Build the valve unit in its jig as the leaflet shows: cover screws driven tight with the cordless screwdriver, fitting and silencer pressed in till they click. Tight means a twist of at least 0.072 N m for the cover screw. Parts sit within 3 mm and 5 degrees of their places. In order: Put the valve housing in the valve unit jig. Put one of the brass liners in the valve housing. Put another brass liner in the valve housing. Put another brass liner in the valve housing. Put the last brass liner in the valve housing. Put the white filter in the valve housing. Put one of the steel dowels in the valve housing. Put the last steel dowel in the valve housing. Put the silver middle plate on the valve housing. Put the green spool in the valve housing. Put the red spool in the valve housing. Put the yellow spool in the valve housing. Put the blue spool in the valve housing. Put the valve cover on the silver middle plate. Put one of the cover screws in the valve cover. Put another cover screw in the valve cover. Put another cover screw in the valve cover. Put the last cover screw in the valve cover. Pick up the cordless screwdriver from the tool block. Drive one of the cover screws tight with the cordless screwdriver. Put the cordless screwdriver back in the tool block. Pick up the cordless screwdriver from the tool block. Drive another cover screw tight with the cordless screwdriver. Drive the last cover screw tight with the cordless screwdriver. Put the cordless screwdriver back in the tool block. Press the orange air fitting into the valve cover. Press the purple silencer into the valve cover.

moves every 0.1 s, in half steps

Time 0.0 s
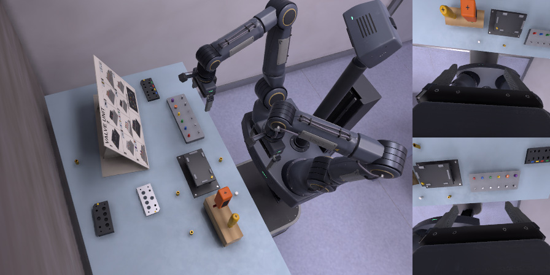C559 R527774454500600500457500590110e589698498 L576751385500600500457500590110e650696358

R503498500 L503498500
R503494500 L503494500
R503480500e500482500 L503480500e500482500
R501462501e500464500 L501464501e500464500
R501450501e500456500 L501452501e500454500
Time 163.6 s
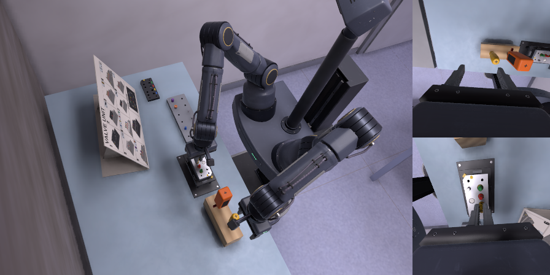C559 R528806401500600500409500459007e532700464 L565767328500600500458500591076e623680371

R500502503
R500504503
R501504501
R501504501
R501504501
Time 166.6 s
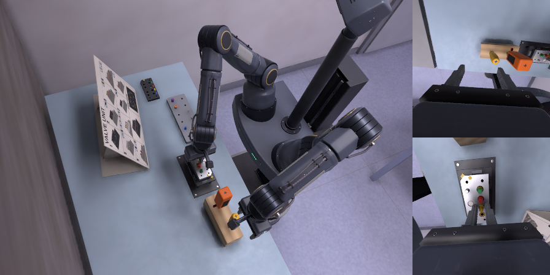C559 R528811401500600500409500459021e531702462 L565767328500600500458500591076e624680371

R501498501
hold
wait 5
R502496504
hold
hold
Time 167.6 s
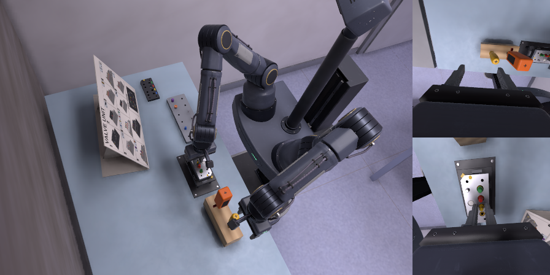C559 R528810402500600500409500459015e531702462 L565767328500600500458500591076e624680371

hold
R501492501
R500482503500500500504
R498464511
R496452526
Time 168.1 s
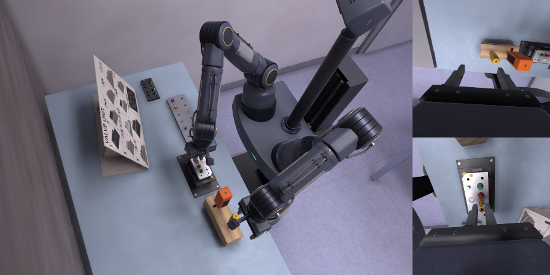C559 R528805403500600500409500459015e532700464 L565767328500600500458500591076e624680371

R491464551
R485488576500500500504
R481504583
R483510582
R484514583
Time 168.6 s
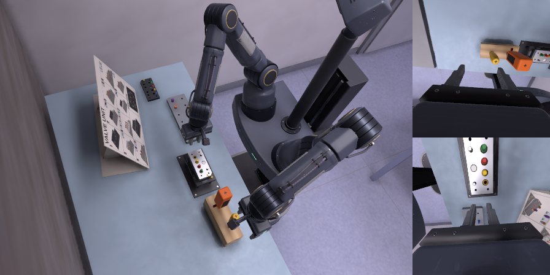C559 R523804422500600500409500459023e535695479 L565767328500600500458500591076e624680371

R484516583
R481524583
R481528580500500500504
R483530579
R484532574
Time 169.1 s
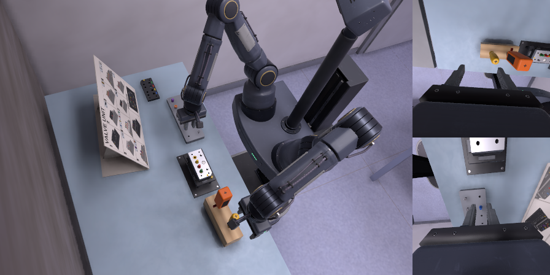C559 R518811443500600500409500459023e537694492 L565767328500600500458500591076e624680371

R486542560
R489552542500500500504
R495546523500500500497
R499530510
R502512504
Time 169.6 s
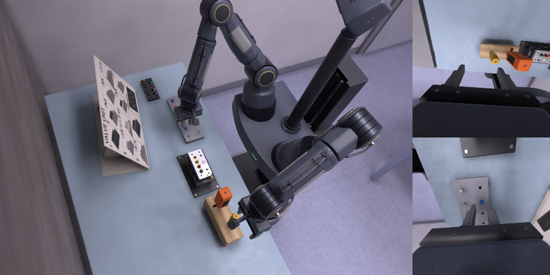C559 R516821451500600499409500459024e532698493 L565767328500600500458500591076e624680371

R501502501
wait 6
R501500499
hold
R501500501
hold
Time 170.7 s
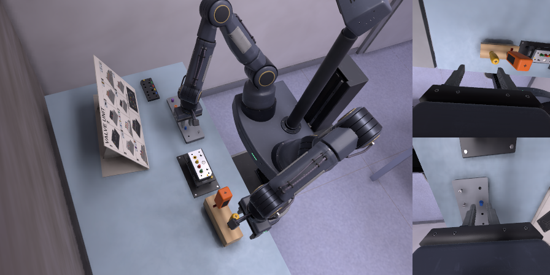C559 R516822450500600500409500459024e531698492 L565767328500600500458500591076e624680371

hold
R501506501
R501516501500500500497
R501526501500500500507
R501532501
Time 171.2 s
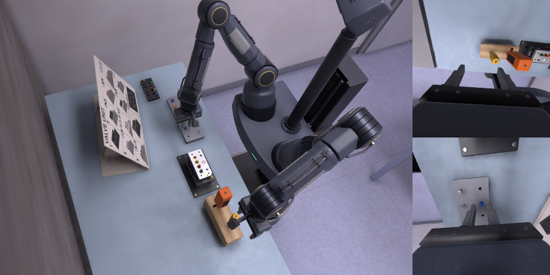C559 R516825451500600500409500459024e529700491 L565767328500600500458500591076e624680371

R501528501
R501520501
hold
hold
R501498499
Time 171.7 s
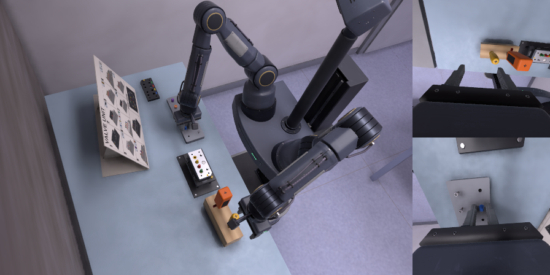C559 R516829451500600500409500459021e527702488 L565767328500600500458500591076e624680371

hold
hold
R501500501
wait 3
R501498501500500500478
hold
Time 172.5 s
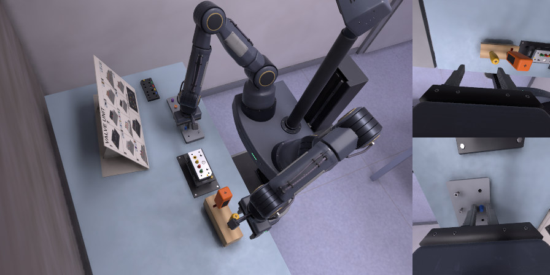C559 R516830451500600500409500459019e527702488 L565767328500600500458500591076e624680371

hold
hold
hold
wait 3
R503490500
R503480500
